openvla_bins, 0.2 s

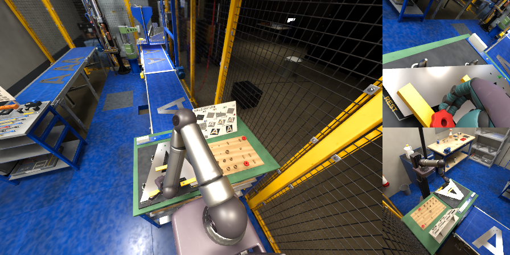R -188 388 815, -1 70 71, -62 -57 55, 33, tips 15 21 124, 24 69 125, 5 70 125, -10 43 56, -22 42 51. Base. Camera 946, 0 -69 -72

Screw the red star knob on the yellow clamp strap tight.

128 128 128 128 185 189 48 128 128 128 128 128 128 128 128 128 128 128 128 128 128 128 128 128 128
